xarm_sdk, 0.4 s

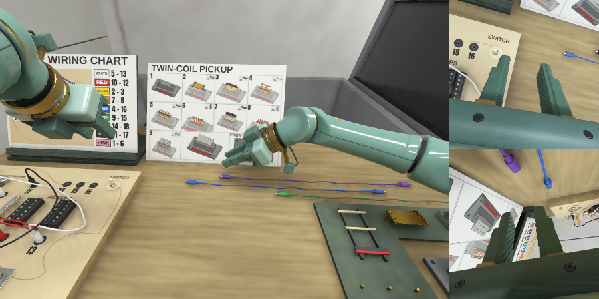R 645 -145 73, 39 71 -59, -89 45 -5, 24. L 595 122 216, 59 -17 -79, -27 -96 0, 32. Base. Head -14 34. Camera 193 -22 418, 80 -20 -56, -24 -97 0
right.set_servo_cartesian([644.8, -145.0, 73.0, -175.1, 53.8, -112.8])
right.set_gripper_position(187)
left.set_servo_cartesian([595.2, 121.5, 216.4, 180.0, -37.7, -15.7])
left.set_gripper_position(250)
base.move(0.0, 0.0, 0.0)
head.move(-13.9, 34.0)

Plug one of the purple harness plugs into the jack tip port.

right.set_servo_cartesian([648.8, -148.8, 64.5, -179.4, 54.7, -118.6])
left.set_servo_cartesian([595.1, 121.8, 216.5, 180.0, -37.7, -15.7])
base.move(0.0, -0.1, 0.0)
